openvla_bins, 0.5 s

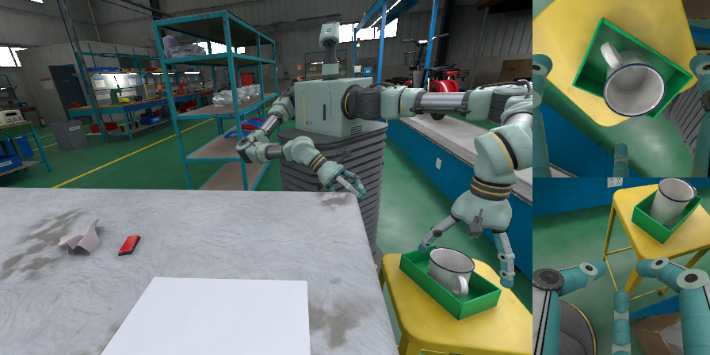R 292 62 809, 71 67 -24, -69 58 -43, 36, tips 0 -26 147, 23 13 146, -22 13 147. L 438 164 555, 6 90 44, -97 -5 24, 142, tips 0 82 147, 71 -41 147, -71 -41 146. Camera 1169, -8 -92 -37

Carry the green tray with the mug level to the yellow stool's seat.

128 128 128 128 128 128 65 128 128 128 128 128 128 128 128 128 125 101 117 128 128 128 254 128 128 128 128 128 128 128 128 128
